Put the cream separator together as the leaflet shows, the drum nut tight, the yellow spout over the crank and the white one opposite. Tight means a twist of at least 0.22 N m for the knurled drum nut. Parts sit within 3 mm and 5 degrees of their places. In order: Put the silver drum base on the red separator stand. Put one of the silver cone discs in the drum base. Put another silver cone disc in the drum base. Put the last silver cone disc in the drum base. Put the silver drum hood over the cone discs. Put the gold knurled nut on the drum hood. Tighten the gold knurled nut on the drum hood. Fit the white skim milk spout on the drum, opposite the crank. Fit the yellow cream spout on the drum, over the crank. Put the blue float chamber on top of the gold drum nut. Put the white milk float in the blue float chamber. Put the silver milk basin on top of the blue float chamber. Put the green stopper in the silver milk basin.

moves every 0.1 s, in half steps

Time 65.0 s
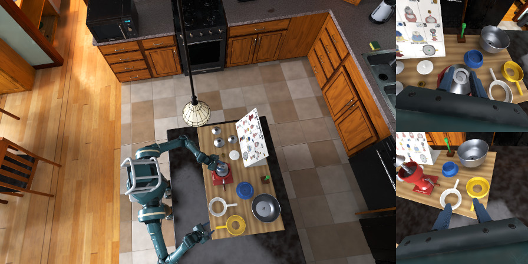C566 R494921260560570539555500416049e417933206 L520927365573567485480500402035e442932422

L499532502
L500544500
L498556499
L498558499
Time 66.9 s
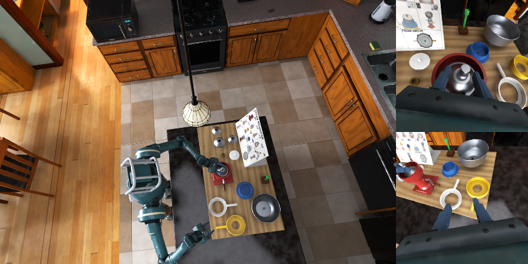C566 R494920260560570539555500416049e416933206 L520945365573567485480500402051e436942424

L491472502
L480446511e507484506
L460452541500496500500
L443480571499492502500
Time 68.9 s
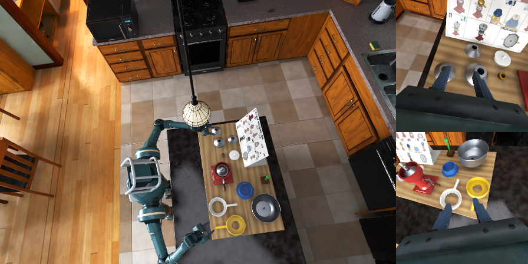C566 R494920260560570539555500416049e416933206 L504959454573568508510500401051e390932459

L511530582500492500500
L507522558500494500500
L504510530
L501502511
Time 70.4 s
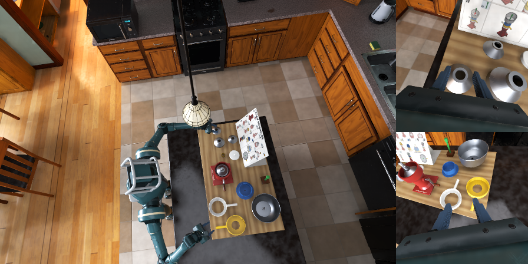C566 R494920260560570539555500416049e416933206 L511980468573568511514500401051e396940454

L508520502
hold
hold
L500500500500500500460
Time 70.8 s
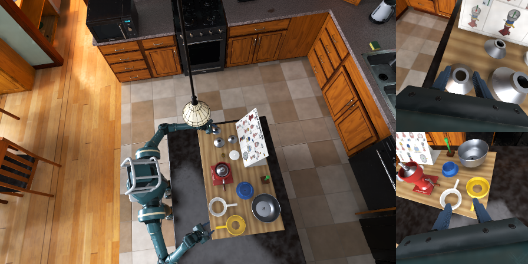C566 R494920260560570539555500416049e416933206 L512981468573568511514501401051e397941453

L500500500500500500460
L500500500500500500460
L498504499500500500460
hold
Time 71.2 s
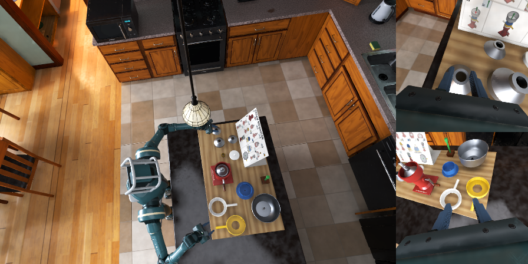C566 R494920260560570539555500416049e416933206 L512981468574567511514500401036e397941453

hold
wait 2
L498474499
L498444499
L500428500
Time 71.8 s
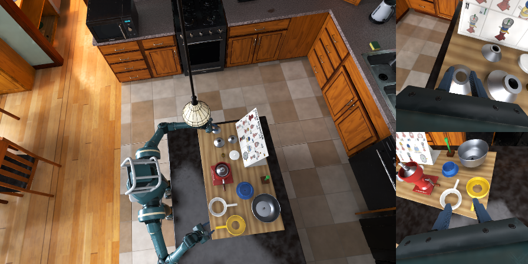C566 R494921260560570539555500416049e416933206 L512974468573567511514501401036e397939454

L500442500
L500466500
L500488500
L500500500
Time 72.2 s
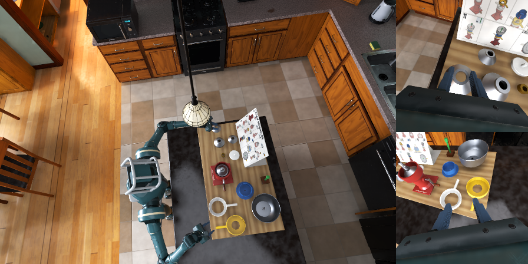C566 R494920260560570539555500416049e417933206 L512968468573567511514501401036e397936456

hold
L501496496
L502482478500502500500
L504462455500504500500
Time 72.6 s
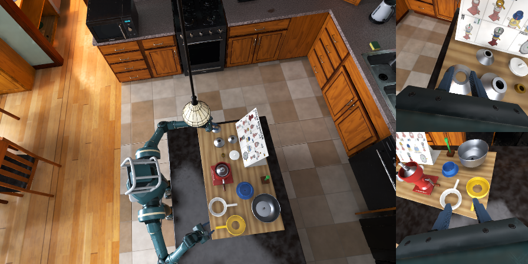C566 R494920260560570539555500416049e416933206 L512965465573567510513500401036e397936456

L504442433500508500500
L505432421500508500500
L505428414500510500500
L507430415500510500500
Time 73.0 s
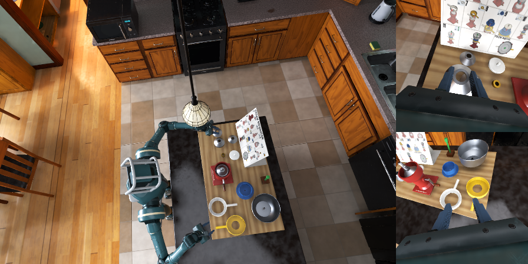C566 R494920260560570539555500416049e416933206 L513953451574567507508501400036e400934456

L507428413500510500500
L507428415500510500500
L506432412500510500500
L507436408500510500500
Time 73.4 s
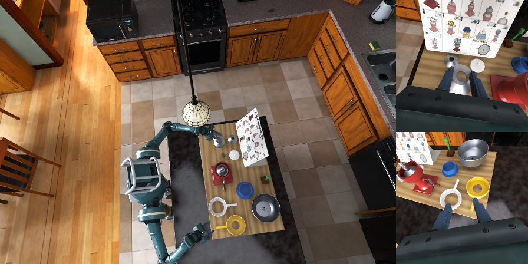C566 R494920260560570539555500416049e417933206 L515937431574567501501501400036e409933453

L508442405500510500500
L507450400499510502500
L508458396498510499500
L508466394498510499500
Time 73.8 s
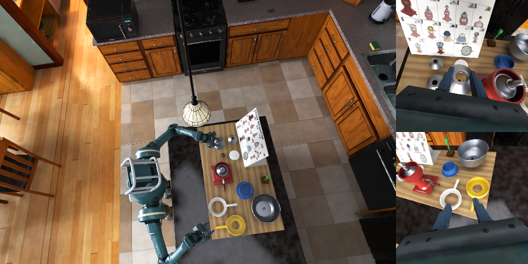C566 R494920260560570539555500416049e417933206 L517927410574567495494500400036e421931447

L508476390500510500500
L507482392500510500500
L508490390500510500500
L508496390500510500500
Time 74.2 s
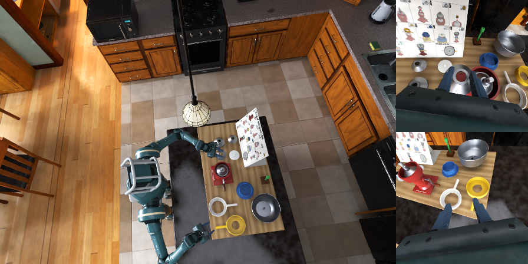C566 R494920260560570539555500416049e417933206 L518924387573568491487501401036e433930437

L506500388500510500500
L506500394498510499500
L504500416498508499500
L504500439
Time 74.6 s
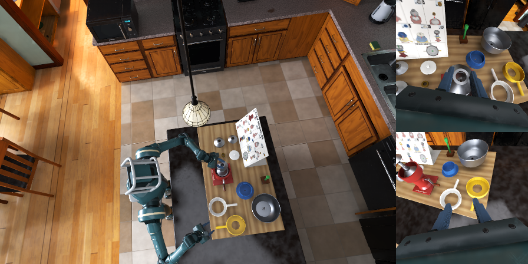C566 R494921260560570539555500416049e416933206 L520924367572568486481500402036e442929425

L502498469500502500500
hold
hold
hold
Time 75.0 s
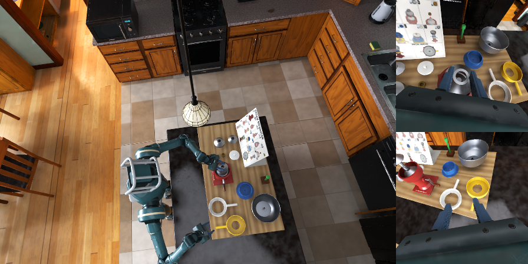C566 R494920260560570539555500416049e416933206 L520924365572568485480500402036e444929422

hold
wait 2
L498512501501500498500
L498524501
L498532501
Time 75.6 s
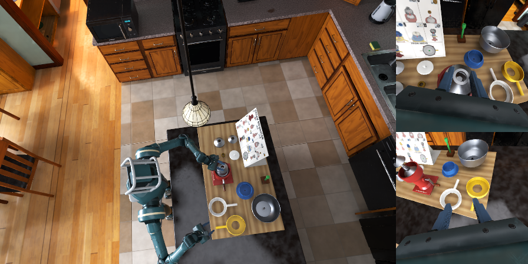C566 R494920260560570539555500416049e416933206 L520927365573567486480501402036e442931423

L500534500
L500546500
L500554500
L500552500
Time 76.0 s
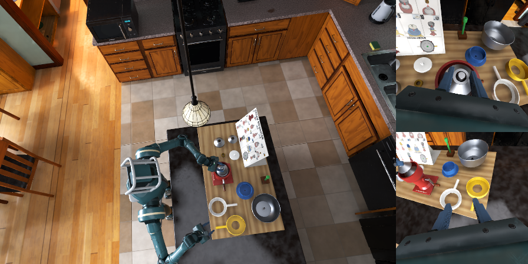C566 R494920260560570539555500416049e416933206 L520937365573567486480501402036e439935424

L500542500
L500532500
L500524500
hold
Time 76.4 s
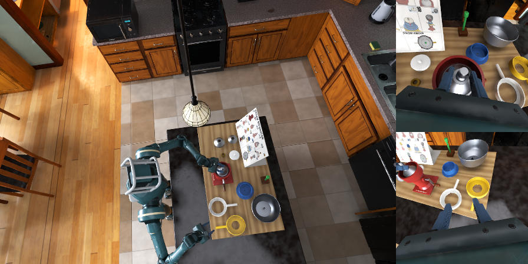C566 R494920260560570539555500416049e416933206 L520943365573567486480501402036e437939425

hold
L500504500500500500500
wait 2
L500504500500500500515
hold
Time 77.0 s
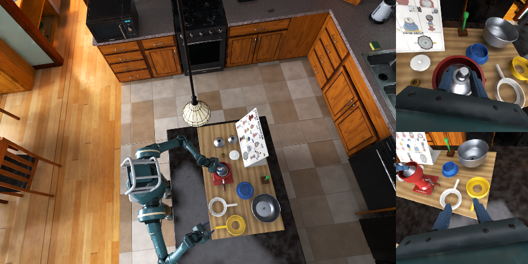C566 R494920260560570539555500416049e416933206 L520943365574566485480500402041e437939425

hold
hold
hold
hold
L493472502
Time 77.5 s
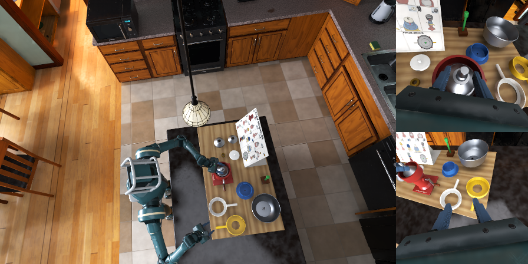C566 R494920260560570539555500416049e416933206 L520943365573566485480500402051e437939425

L483446510
L467438538500494500500
L454454568499488502500
L456470592499482502500
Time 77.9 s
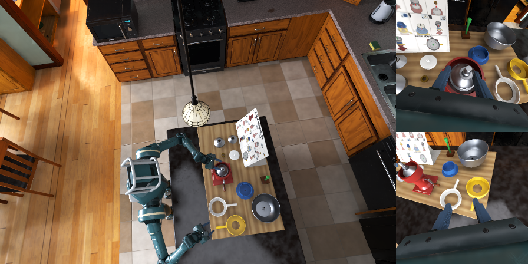C566 R494921260560570539555500416049e416933206 L514932372574566488484500401051e435935430

L470490602500480500500e455500552
L499514601502480501500
L527534597501482502500
L545548591499482502500
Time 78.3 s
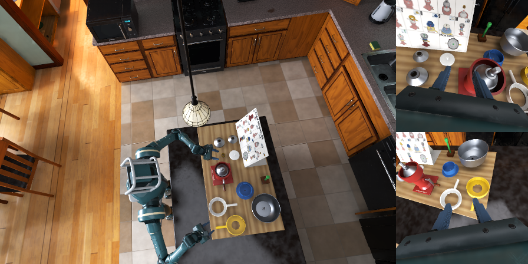C566 R494920260560570539555500416049e416933206 L512934393574567498498500400051e427936440

L550550589500482500500
L551550587500484500500
L551550587500484500500
L551552587500482500500
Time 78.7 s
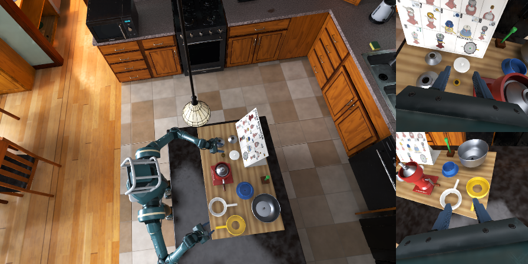C566 R494920260560570539555500416049e416933206 L522945411573567507510500400051e423937442

L551552587502482499500
L549550584501484498500
L549550584500484500500
L550548582500484500500
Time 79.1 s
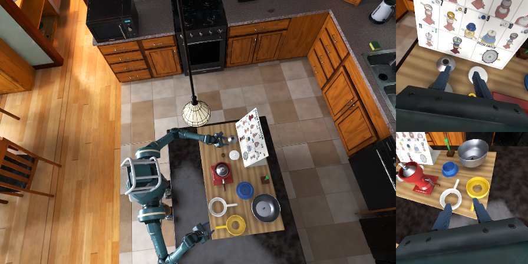C566 R494920260560570539555500416049e416933206 L532955429572567516522500402051e423938441

L549546578500484500500
L539538563500486500500
L527528547502490499500
L514514523
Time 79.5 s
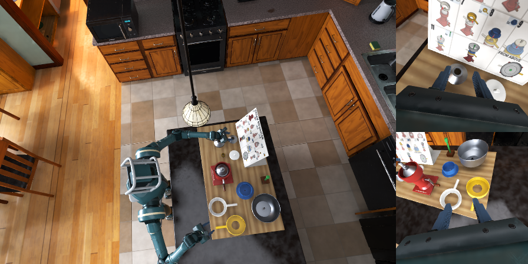C566 R494920260560570539555500416049e416933206 L540963443570568523531501405051e428938437

hold
hold
hold
hold
